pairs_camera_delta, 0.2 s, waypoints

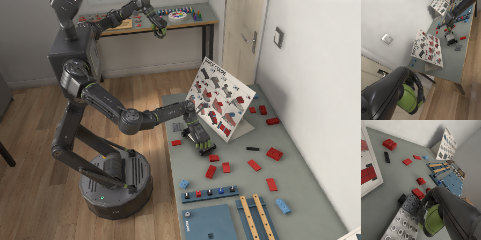R 114 135 1358, 7 75 65, 56 51 -65, 0, tips 17 38 104, 18 58 107, 6 44 75, -10 40 66, -21 39 59. L -121 -486 1628, 6 74 67, -85 -32 42, 0, tips 17 -42 106, 20 -51 108, 7 -45 64, -10 -42 57, -21 -42 52. Base. Camera 1061, -5 -74 -68

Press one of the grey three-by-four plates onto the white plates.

R: position x=+0 y=+8 z=+8 rotation rx=+0.0 ry=-0.3 rz=+0.1 grip=+1 thumb thumb_x=+0 thumb_y=-3 thumb_z=+4 index index_x=+0 index_y=+0 index_z=+0 middle middle_x=+0 middle_y=+0 middle_z=-1 ring ring_x=-1 ring_y=+0 ring_z=+0 little little_x=+1 little_y=+0 little_z=+0 | L: position x=+1 y=+0 z=+0 rotation rx=+0.0 ry=-0.1 rz=+0.1 thumb thumb_x=+4 thumb_y=-20 thumb_z=-15 index index_x=+4 index_y=+19 index_z=-15 middle middle_x=+0 middle_y=+0 middle_z=+0 ring ring_x=+0 ring_y=+0 ring_z=+0 little little_x=+0 little_y=+0 little_z=+0 | base forward=+0 left=+0 turn_left=+0.0
